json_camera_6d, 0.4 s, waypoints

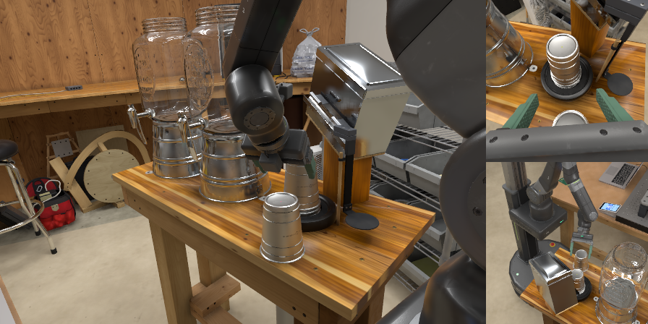R 90 15 653, 33 47 82, 90 10 -42, 90. Camera 410, -6 -94 -35
{"arm": {"position": [0.090, 0.015, 0.653], "rotation": [0.276, -0.879, 0.388, 0.902, 0.098, -0.420], "gripper": 0.090}}

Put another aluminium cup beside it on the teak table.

{"arm": {"position": [0.134, -0.034, 0.744], "rotation": [0.269, -0.891, 0.366, 0.902, 0.099, -0.420], "gripper": 0.090}}
